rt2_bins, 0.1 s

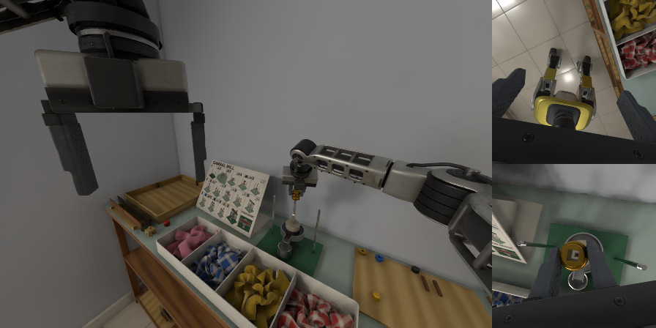R 616 -379 1096, 43 -25 -87, -51 -86 0, 30. L 340 31 1315, 0 0 -100, 0 -100 0, 110. Base. Camera 129 -28 1389, 91 -28 -30, -29 -96 0

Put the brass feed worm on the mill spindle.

0 128 128 126 128 128 128 255 128 128 128 128 128 128 0 128 128 128
